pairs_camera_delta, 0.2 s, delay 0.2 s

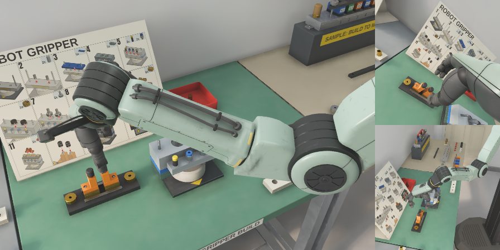R -196 57 756, 2 75 66, -47 -58 67, 67, tips 19 13 149, 31 99 150, 8 99 150, -13 49 79. Camera 1524, -1 -75 -66

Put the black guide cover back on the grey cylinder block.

position x=-4 y=+14 z=+12 rotation rx=-0.6 ry=-0.5 rz=+0.6 grip=+1 thumb thumb_x=+0 thumb_y=-1 thumb_z=+0 index index_x=+0 index_y=+0 index_z=+0 middle middle_x=+0 middle_y=+0 middle_z=+0 ring ring_x=+0 ring_y=+0 ring_z=+0
